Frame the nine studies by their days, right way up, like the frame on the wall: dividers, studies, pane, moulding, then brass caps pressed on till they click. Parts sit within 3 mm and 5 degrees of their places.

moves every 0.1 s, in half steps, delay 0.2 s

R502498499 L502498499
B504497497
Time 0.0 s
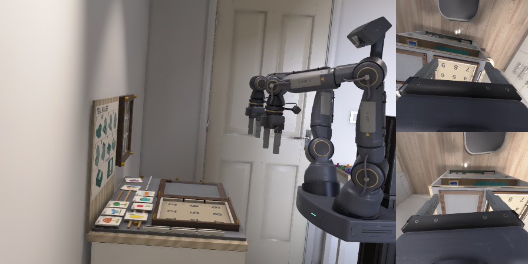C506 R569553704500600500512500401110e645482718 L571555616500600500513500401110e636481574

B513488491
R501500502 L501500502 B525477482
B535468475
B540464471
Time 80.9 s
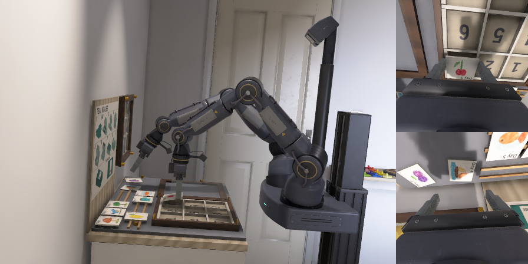C506 R438598692450587499502500400110e538513703 L491609638501600500501500400076e549502616

L503510501501498502500
L503518501
L502520499
L502518499
L502512499
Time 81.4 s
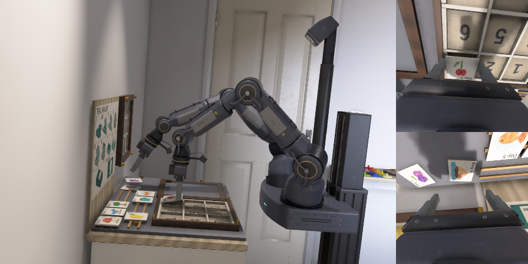C506 R438598692450587499502500400110e538513703 L491611638500600500502500400076e548503617

hold
hold
hold
L503498501500500500510
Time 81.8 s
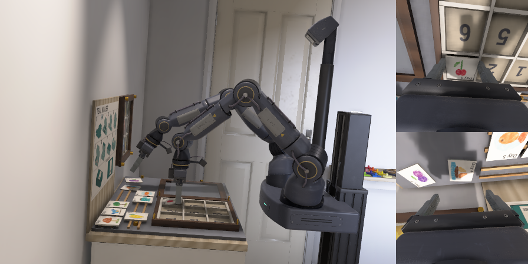C506 R438598692450587499502500400110e538513703 L491614638500600500502500400076e547504617

L503500501500500500505
hold
hold
L502498499
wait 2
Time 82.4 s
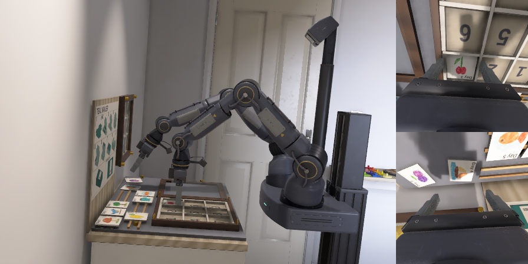C506 R438598692450587499502500400110e538513703 L491615638500600500502500400081e547504617

hold
L500490500
L500474500
L502460499
L502454499
L492456486500500504505
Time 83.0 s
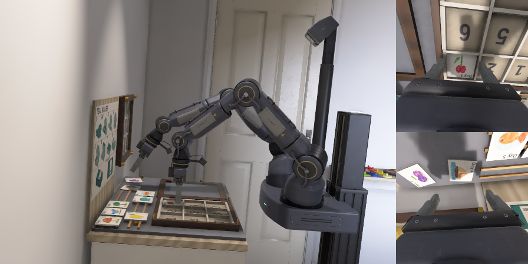C506 R438598692450587499502500400110e538513703 L490612638500600500502500400081e547503617

L477466463500500509500
L462476436499498514500
L450490420499498519500
L448498415500500521500
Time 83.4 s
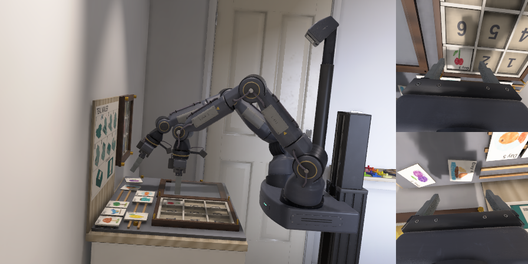C506 R438598692450587499502500400110e538513703 L487603633496600500502500400081e551499612

L445502410500500521500
L446500411500500521500
L446500411498500522500
L447500413498500522500
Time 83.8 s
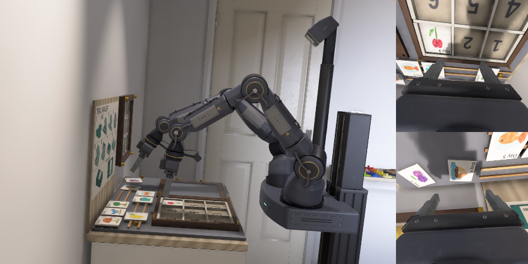C506 R438598692450587499502500400110e538513703 L476603615482598500503501400086e550501603

L447500418500498521500
L456512430501498518500
L473532456500500512500
L489544481
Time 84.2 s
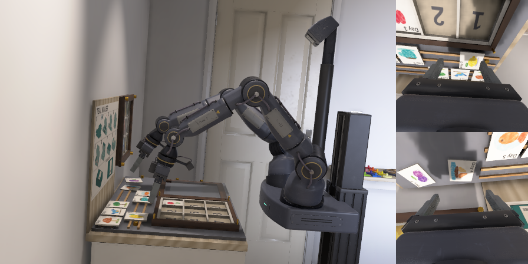C506 R438598692450587499502500400110e538513703 L465604597468595499504501400086e548504595

L497542495499500503500
L500526500
L503512501
hold
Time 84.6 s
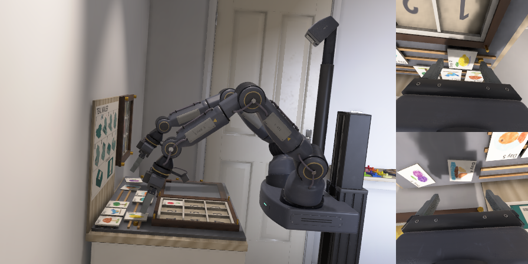C506 R438598692450587499502500400110e538513703 L462611592465594499503500400086e545508593

hold
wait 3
L503496501
hold
hold
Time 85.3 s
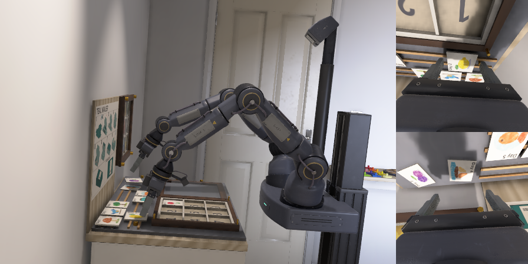C506 R438598692450587499502500400110e538513703 L462613592464593499503500400086e545509593

hold
L502510503
L500522504
L502524503
L503516501
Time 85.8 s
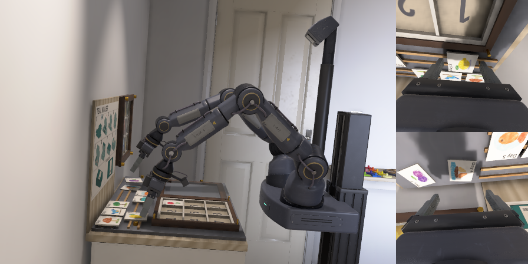C506 R438598692450587499502500400110e538513703 L462614593464593499503500400086e544509593

L503506501
hold
hold
L502498499500502500486
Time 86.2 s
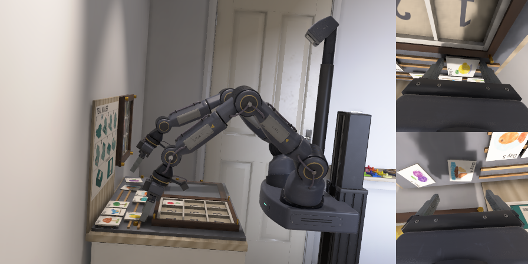C506 R438598692450587499502500400110e538513703 L462618593464593499503500400086e543511594

hold
hold
hold
hold
hold
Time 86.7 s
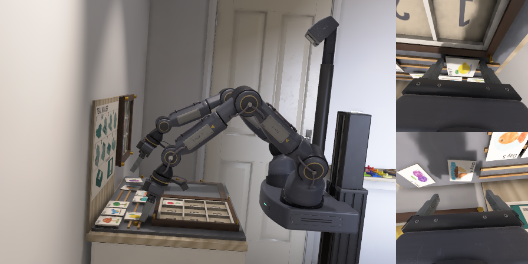C506 R438598692450587499502500400110e538513703 L462618593464593499503500400076e543511593

L501496502
L501482502
L503466501
L503452501
L504446503500496500500
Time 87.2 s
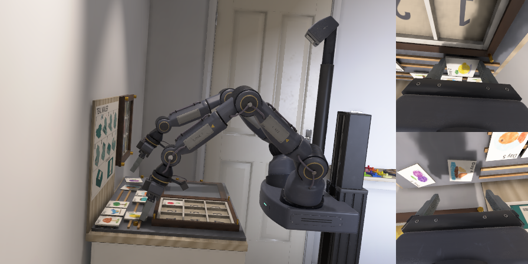C506 R438598692450587499502500400110e538513703 L462616593464593500502500400076e543510593

L510442510502484499500
L519450521503468496500
L528468533504450495500
L534486540505438493500
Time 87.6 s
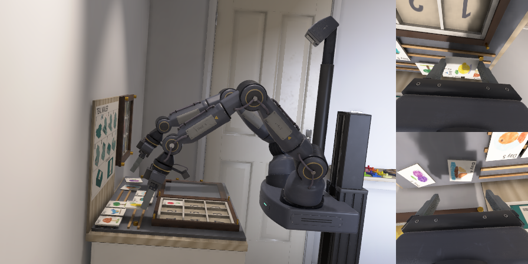C506 R438598692450587499502500400110e538513703 L463605594465594498510501401076e549503597

L538496543505432493500
L539498545508430493500
L539498545508428493500
L538498543507430492500
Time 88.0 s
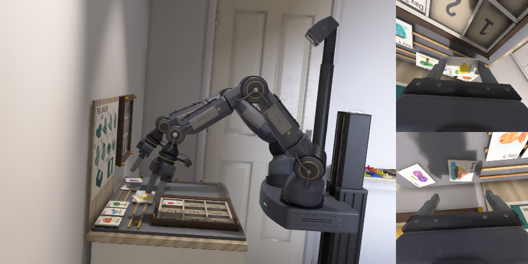C506 R438598692450587499502500400110e538513703 L469602601472595489546503411076e550500609

L539498545507430492500
L539498545506432494500
L542498545508430493500
L540500546508430493500
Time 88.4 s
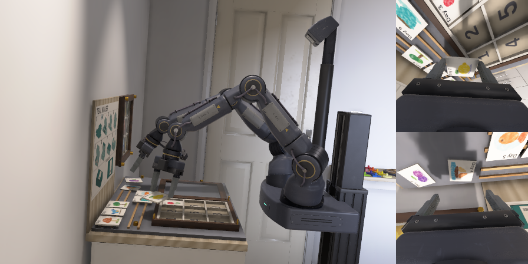C506 R438598692450587499502500400110e538513703 L476602610484597482584504445076e551501623

L533512539506440494500
L527524531504456495500
L516534516503476496500
L507534505502490499500
